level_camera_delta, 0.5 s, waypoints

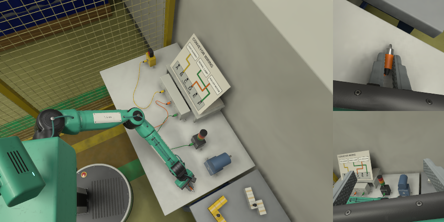R 14 800 -106, 71 15 69, 68 11 -73, 110. L 214 1444 112, 46 77 -45, -69 -1 -72, 13. Base. Camera 1460, 4 92 39, 100 -5 0

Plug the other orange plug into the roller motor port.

R500500500 L508429535500448500488
